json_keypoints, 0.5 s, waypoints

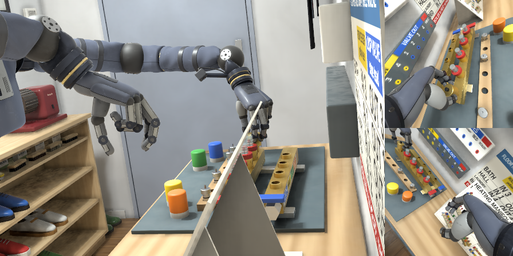R 457 -217 215, 1 0 -100, 98 20 1, 46, tips 15 16 124, 24 77 125, 6 77 125, -10 40 66, -21 39 59. L 660 220 98, 0 0 -100, -50 87 0, 25, tips 18 -27 124, 24 -67 125, 5 -67 125, -10 -43 56, -22 -42 51. Base. Camera 688 -990 399, -15 97 -21, 98 12 -14
{"right": {"points": [456.6, -216.7, 334.7, 425.2, -223.2, 214.5, 489.6, -209.9, 215.0], "thumb": [14.6, 16.2, 124.2], "index": [23.9, 76.8, 125.1], "middle": [6.0, 77.1, 124.9], "ring": [-9.7, 40.2, 65.8], "little": [-21.4, 39.1, 59.5]}, "left": {"points": [660.5, 220.3, 218.1, 649.0, 239.4, 98.1, 671.3, 200.8, 98.1], "thumb": [18.4, -27.5, 124.0], "index": [24.1, -66.6, 124.9], "middle": [5.3, -67.5, 124.8], "ring": [-10.3, -42.8, 56.2], "little": [-22.0, -41.7, 51.0]}, "base": [0.0, 0.0, 0.000]}

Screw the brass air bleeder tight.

{"right": {"points": [457.8, -216.8, 334.4, 426.4, -223.2, 214.2, 490.4, -210.0, 214.6], "thumb": [14.2, 16.1, 124.3], "index": [23.8, 76.4, 125.1], "middle": [5.9, 76.4, 124.8], "little": [-21.1, 39.2, 59.0]}, "left": {"points": [661.9, 220.7, 217.9, 661.0, 234.2, 97.9, 663.3, 206.8, 98.0], "thumb": [9.5, -56.7, 112.4], "index": [22.1, -53.6, 121.1], "middle": [5.3, -52.8, 119.6], "ring": [-10.4, -42.8, 55.5], "little": [-21.6, -41.7, 51.0]}}
